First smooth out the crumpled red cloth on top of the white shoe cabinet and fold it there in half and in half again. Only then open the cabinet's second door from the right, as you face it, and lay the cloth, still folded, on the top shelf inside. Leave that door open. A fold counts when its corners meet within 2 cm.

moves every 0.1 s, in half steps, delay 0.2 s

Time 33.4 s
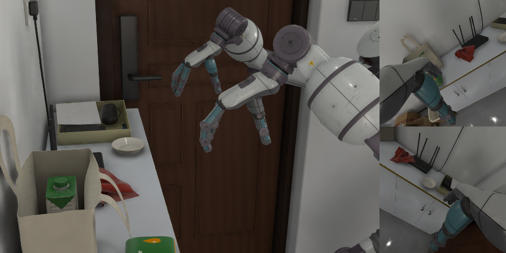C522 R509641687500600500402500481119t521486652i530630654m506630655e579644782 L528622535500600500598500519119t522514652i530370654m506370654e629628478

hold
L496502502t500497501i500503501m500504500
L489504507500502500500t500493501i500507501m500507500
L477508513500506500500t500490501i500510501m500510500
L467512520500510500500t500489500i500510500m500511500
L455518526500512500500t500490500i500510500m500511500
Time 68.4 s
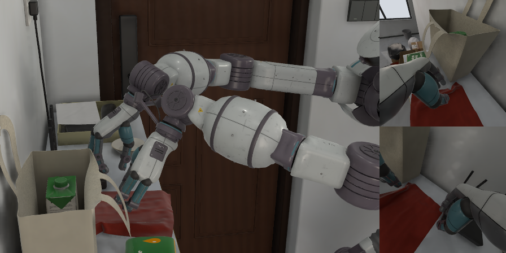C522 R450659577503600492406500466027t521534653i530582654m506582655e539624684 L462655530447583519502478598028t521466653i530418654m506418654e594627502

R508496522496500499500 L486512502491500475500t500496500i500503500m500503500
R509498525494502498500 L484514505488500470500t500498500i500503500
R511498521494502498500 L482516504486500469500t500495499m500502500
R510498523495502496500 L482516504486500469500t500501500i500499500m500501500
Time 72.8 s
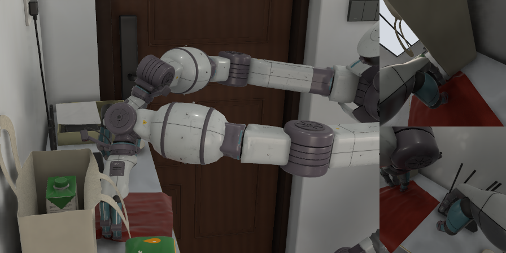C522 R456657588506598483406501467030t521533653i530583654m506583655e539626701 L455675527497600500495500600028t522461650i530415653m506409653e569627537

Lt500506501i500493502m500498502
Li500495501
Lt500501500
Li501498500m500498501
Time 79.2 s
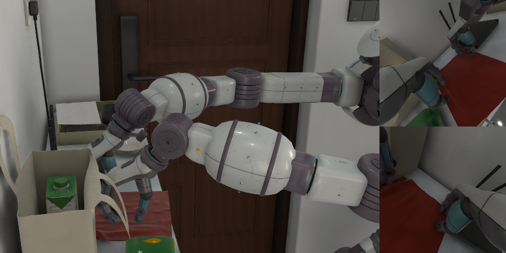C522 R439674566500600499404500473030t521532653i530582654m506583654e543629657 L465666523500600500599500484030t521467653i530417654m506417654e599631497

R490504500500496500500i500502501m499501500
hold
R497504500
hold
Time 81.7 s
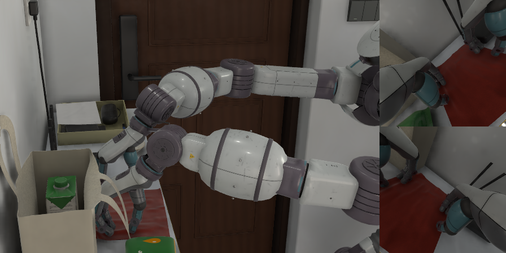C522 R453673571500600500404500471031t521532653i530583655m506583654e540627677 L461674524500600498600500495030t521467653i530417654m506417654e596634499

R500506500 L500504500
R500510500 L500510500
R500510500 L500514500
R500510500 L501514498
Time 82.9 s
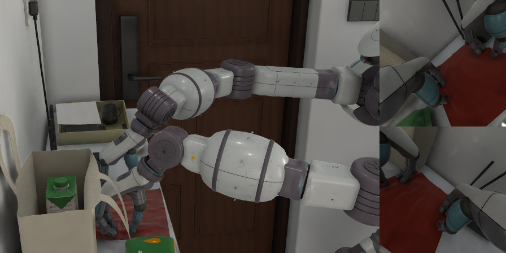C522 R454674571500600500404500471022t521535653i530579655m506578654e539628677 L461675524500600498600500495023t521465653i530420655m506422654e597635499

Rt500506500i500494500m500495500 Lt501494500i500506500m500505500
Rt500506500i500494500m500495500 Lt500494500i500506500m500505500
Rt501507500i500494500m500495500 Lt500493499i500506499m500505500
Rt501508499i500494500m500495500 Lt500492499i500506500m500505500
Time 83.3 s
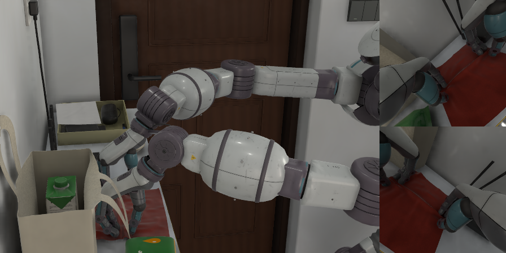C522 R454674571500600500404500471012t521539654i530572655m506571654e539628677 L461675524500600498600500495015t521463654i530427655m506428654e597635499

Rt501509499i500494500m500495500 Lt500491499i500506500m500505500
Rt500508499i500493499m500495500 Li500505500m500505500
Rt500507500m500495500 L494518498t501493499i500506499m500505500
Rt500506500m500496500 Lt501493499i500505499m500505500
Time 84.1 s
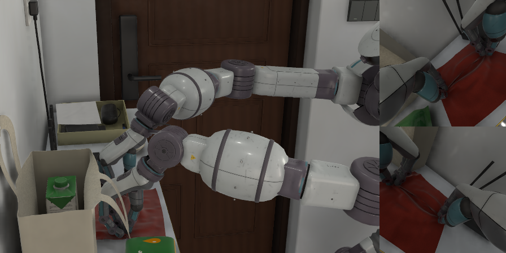C522 R454674571500600500404500471000t521548655i530563655m506561655e539628677 L461675524500600498600500495000t521454654i530438655m506439655e596635499

Rt505535484i497476489m501490495 L494520498t501492498m500501500
Rt505534484 Lt502480493i499510496m500505497
Lt504469487i499518492m501509495
R494518501 Lt505464483i498523489m501511494
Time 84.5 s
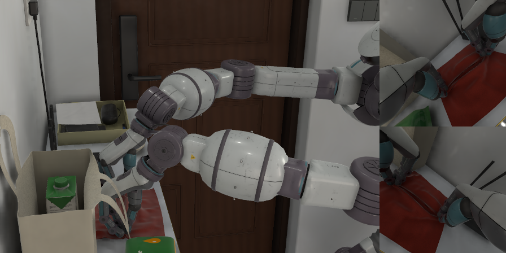C522 R454674571500600500404500471000t521552653i531561655m507559653e539628677 L461675524500600498600500495000t521451654i530438655m506439655e596635499

hold
hold
hold
L497516498m502508495
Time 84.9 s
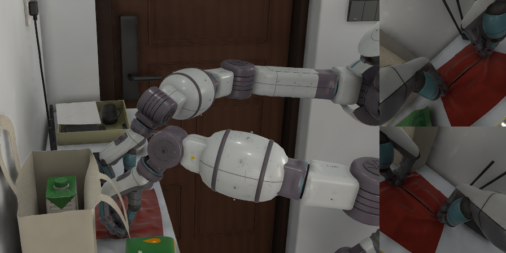C522 R454674571500600500404500471000t520552653i531561654m507558653e539628677 L461675524500600498600500495000t520448653i530438654m505442653e596635499

hold
R496514499 L496514499
R496508499 L497506500
R497496498 L499492502
R501476498 L500470503
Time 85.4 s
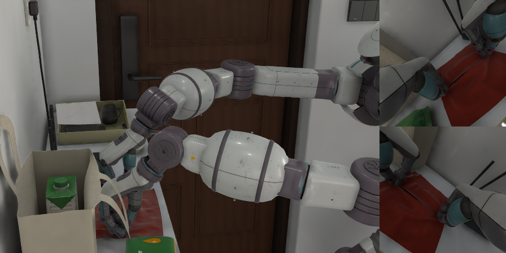C522 R454674571500600500404500471000t520552653i531561654m507558653e539628677 L461675524500600498600500495000t521448653i531439654m508441654e597635499

R508450499 L506446505
R514426501 L515426507
R523420503m500492495 L525420507500498500500e509462495
R533426503 L536426505500496500500e522462484
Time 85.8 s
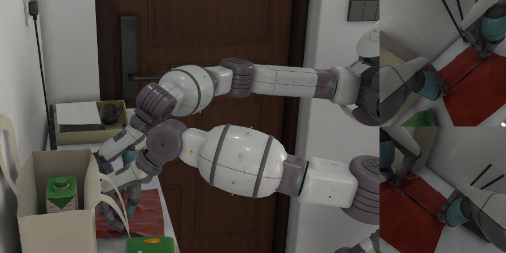C522 R454669570501600500404501471000t521552653i531561654m507558653e540625677 L461669525500600498600500495000t521448653i531438655m508441654e597632499

R545434507500498500500t501500500i499501500m499506501 L548434507500494500500e534470476
R558440510i499503500 L561442509503492500500e539476469
R569452513500498500500 L573450514503492500500e547482466
R576464513501496498500t501507498i499496498m500501500 L580464514501492498500e554488463
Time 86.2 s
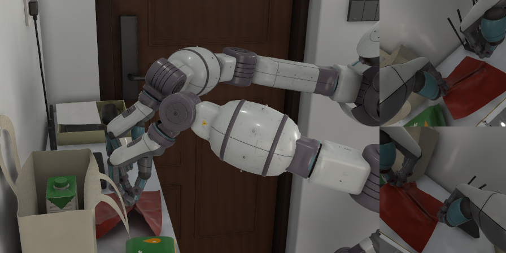C522 R461653571500600500404500471000t520552653i531562655m506559653e541617681 L469653526500600498600500498000t521448653i531438655m508441654e601625496

R574478512t502513496i499492497m500497499 L577478512502494497500e551490466
R567494511t502510497i499493497m500497499 L568494510502496497500
R553502510t502504499i499496499m500499500 L554504509
R538506504t501499500i500499500m500501501 L538508507
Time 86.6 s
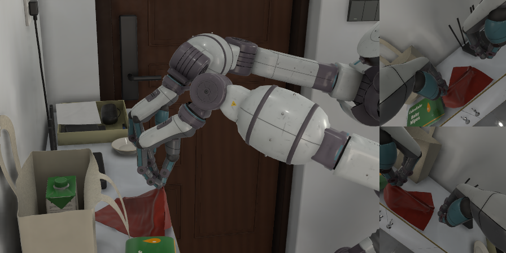C522 R477645574499600500405499469000t520553653i530565655m506563654e541611690 L485644529499600499600501504000t521448653i531438655m508441654e612622488

R523508503m500501500 L523508503
Ri500499499
hold
Rt501502499
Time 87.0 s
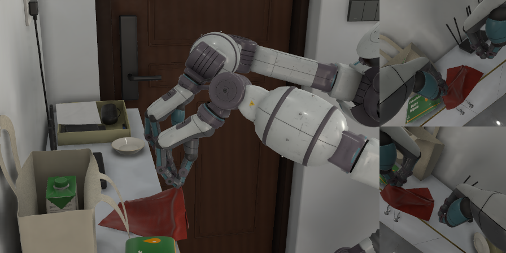C522 R486645576500600500405500469000t520551653i530565655m506564654e541611695 L495645531500600499600500505000t521448653i531438655m508441654e619623484

Ri500498499m500499500
Rt501503499 L502500501
hold
hold
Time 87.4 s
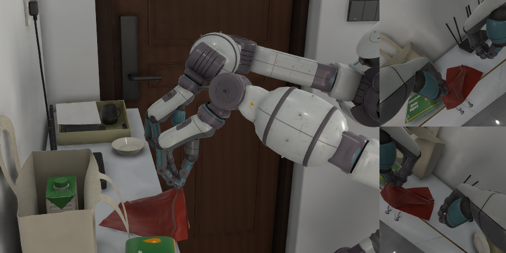C522 R486646576500600501405501469000t520551653i530565655m505564654e541611695 L495645531500600500600500505000t521448653i531438655m508441654e619623484

hold
R498502499
R491508493500494500500t501500500i500499500m500502500
R481516482500488500500t501493500i500507500m500508500 L499502502
R463528469500480500500t501486500i500513500m500513501 L499506502
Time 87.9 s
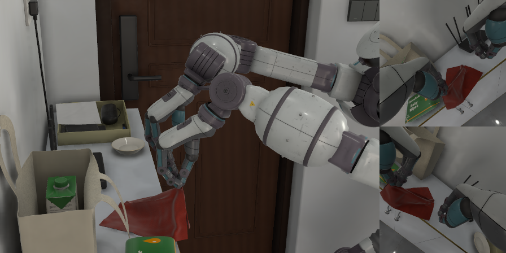C522 R486646576500600501405500468000t520552653i530565655m505563654e541611695 L495645531500600500600500505000t521448653i531438655m508441654e619623484

R449538458499474502500t501485500i500514500m500514500 L499510502
R440544451499468502500 L497510500
R438546449497466500500 L499508502
R440548451497468500500t500499500 L500506503
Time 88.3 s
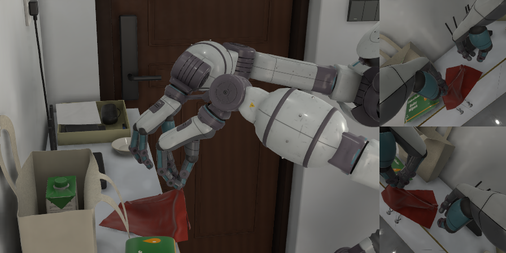C522 R477652568500600501412501453019t521538653i530578655m505577654e540616689 L495647531500600500600500504000t521448653i531438655m508441654e619624484

R446548456499472502500i499500500 L500506503
R461546465499480502500 L499506502
R477542474499486502500
R489540484
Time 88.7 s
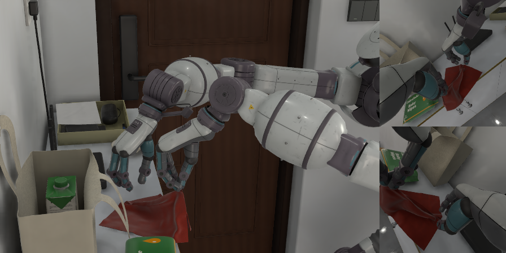C522 R465662558501600501425501434024t521536653i530580655m505580654e540625675 L494648532500600499600500504000t521448653i531438655m508441654e619624484

R497536490 L502500501
R501528496
R501516496
R501508498
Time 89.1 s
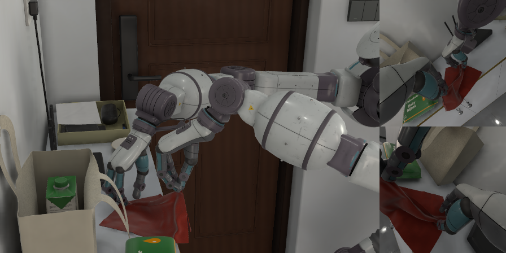C522 R463670555501600500428501431024t521536653i530580655m505580654e540630670 L494648532500600500600500505000t521448653i531438655m508441654e619624484

hold
hold
hold
R500502500500494500500
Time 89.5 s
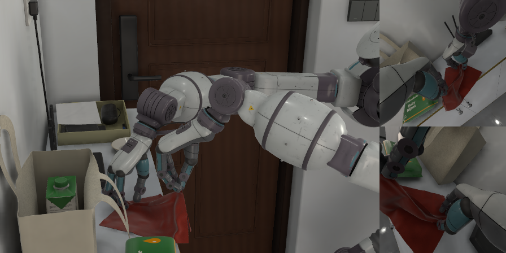C522 R463672554500600500428500431024t521536653i530580655m505580654e540632670 L494648532500600500600500505000t521448653i531438655m508441654e619625484

R502506497500482500500
R502510497500482500500
R501512498500490500500
R501510498
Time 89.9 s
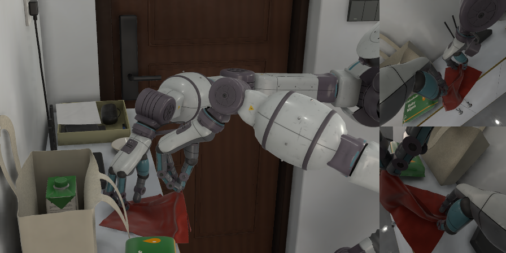C522 R463673554500600500433500425024t521536653i530580655m505580654e540633670 L494648532500600500600500505000t521448653i531438655m508441654e619625484

R500510500i500499500
R500512500t501504500i500497500m500499500
Rt501507499i500495499m500498500
Rt502516496i500489497m501495499
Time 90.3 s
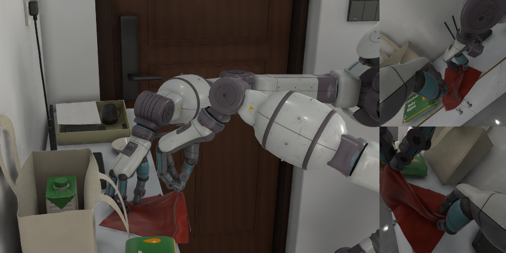C522 R464674554500600500435500424024t521536653i529580655m505580654e540634670 L495648532500600500600500505000t521448653i531438655m508441654e619625484

Rt503525491i500482494m501491497
R500510500t503527489i500482493m501490496
Rt502519492i500487495m500493498
Rt502519492m500496499
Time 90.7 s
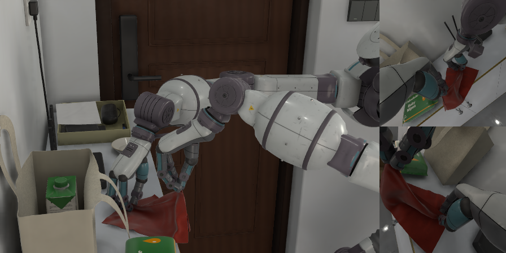C522 R463675554500600500435500424000t523551649i530569652m506572652e540635671 L494648532500600500600500505000t521448653i531438655m508441654e619625484

Rt502519492i499485495m500497500
Rt503520492i499484494m500497499
R498502499500500500500i499483494m500496499
R499498502500502500500t503521491i500482493m500496499
R504492505501504498500t503522491m500496499
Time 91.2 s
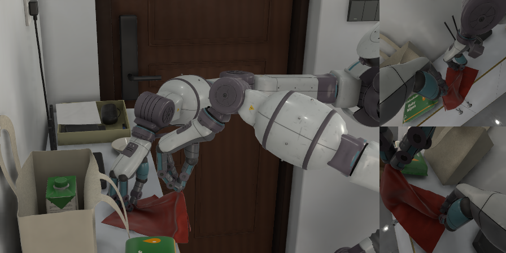C522 R464675554500600500435500424000t522552649i529570653m506567651e540634671 L495648532500600500600500505000t521448653i531438655m508441654e619625484

R509476507501508498500i500481493m500495499
R511460509500510500500t503523490
R511460509500510500500t503523490i498480492m500495498
R508470506500508500500t503524489i498480492m501495498
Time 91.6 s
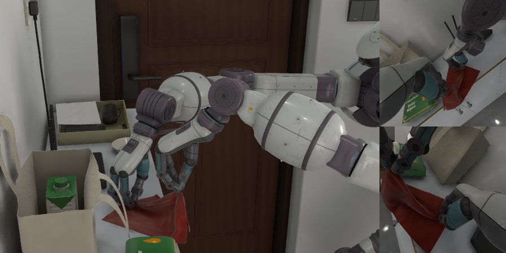C522 R465671555500600500432500427000t523553650i531569654m506565651e540633672 L494649532500600500600500505000t521448653i531438655m508441654e619625484

R502484504t503525489
R500496503i500479491
R500500500501500498500m500494498
Rt503526488
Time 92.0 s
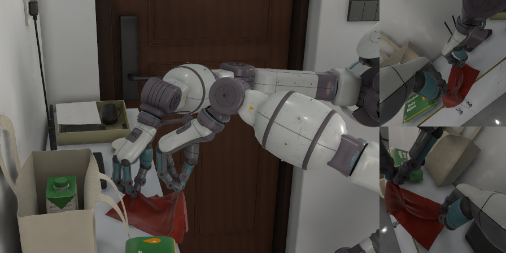C522 R466666556500600500429500430000t522552651i530569654m507565652e540629674 L494648532500600500600500505000t521448653i531438655m508441654e619625484

hold
hold
Ri495479491
hold
R502494504500504500500 L498498499
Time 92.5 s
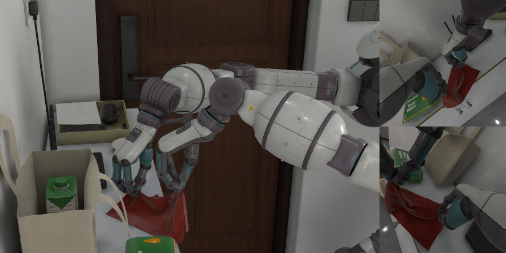C522 R466665556501600500429501430000t524553651i534568654m506562652e540628674 L494648532500600500600500505000t521448653i531438655m508441654e619625484

R505482509500506500500i502477490 L498494499
R508466516499510502500t505526488 L496488499
R513452523499516502500m501495497 L493484499
R521442529500522500500i493480491 L491482498
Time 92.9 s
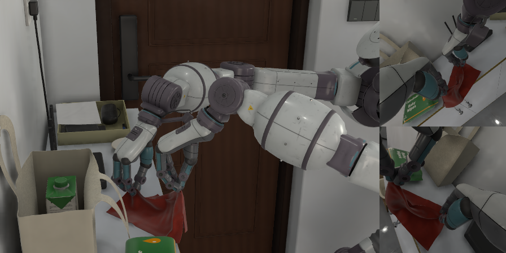C522 R467664557501600500427501431000t522553651i529569655m506563652e540627675 L494648532500600500600500505000t521448653i531438655m508441654e619624484

R524438534502526501500 L490482497
R529442538500528500500 L489482494
R535450540500530500500i495479491 L488486496
R541464539501530498500 L494492498
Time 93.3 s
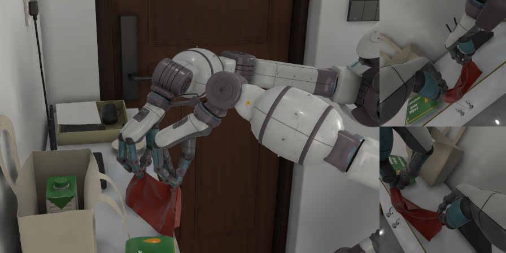C522 R470652563499600500418499443000t522555650i534567654m506563652e540619682 L492644531501600500600499505000t521448653i531438655m508441654e617623485

R545476537501526498500 L503500500
R545492530501520498500 L511506499502500501500
R543500523501512498500 L517510501i497522489
R535506514501506498500 L519510502
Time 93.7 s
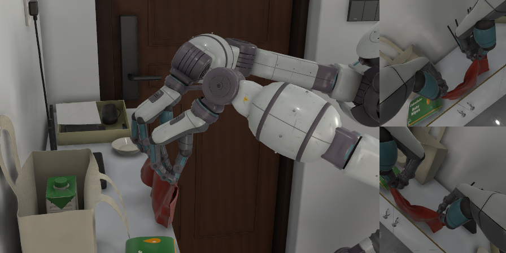C522 R479644572499600499407499463000t523554650i535568655m506563652e541612690 L491642531500600500600500504000t521448653i531438655m508441654e616622486

R524508508 L515510504
R513506503 L509506502t500501500i499498500m498495501
hold
R500502500 Lm498495501
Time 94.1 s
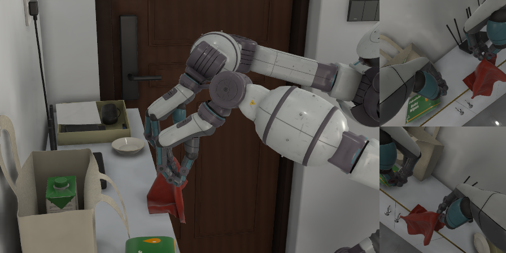C522 R486645576499600499405499468000t523554650i535568655m506563652e542611695 L495644531500600500600500505000t521448653i531438655m508441654e619624484

Lt501491497i499506498m499500500
Lt502490497m500502499
Lt502494498i500503498m500501499
Lt501500500i500500499m500499500
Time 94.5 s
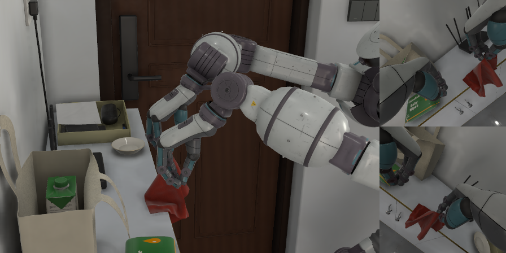C522 R487645576500600500405500468000t523554650i535568655m506563652e542611696 L495645531500600500600500505000t520449653i530436655m506436654e619624484

hold
Lt501498499i500501500m500501500
Li500502500
hold
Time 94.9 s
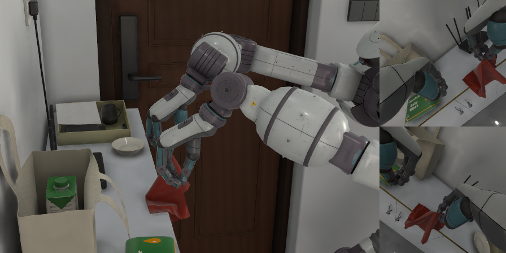C522 R487645576500600500405500468000t523554650i535567655m506563652e541611696 L495645531500600500600500505000t520449653i530435654m506436654e619624484

hold
hold
hold
hold
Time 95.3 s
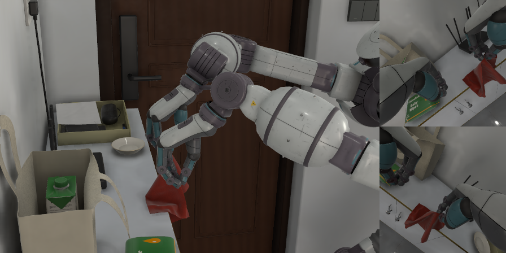C522 R487645576500600500405500468000t523554650i535567655m506563652e541611696 L495645531500600500600500505000t520449653i530435655m506437654e619624484

Li500502499
hold
hold
hold
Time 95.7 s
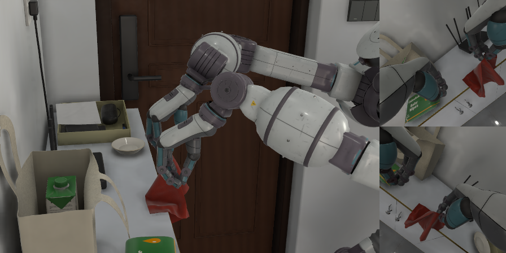C522 R487645576500600500405500468000t523554650i535567655m506563652e541611696 L495645531500600500600500505000t520449653i530435655m506437654e619624484

hold
hold
hold
hold
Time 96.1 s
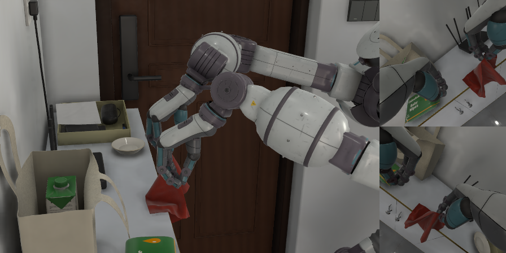C522 R487645576500600500405500468000t523554650i535567655m506563652e541611696 L495645531500600500600500505000t520449653i530435655m506437654e619624484

hold
hold
hold
hold
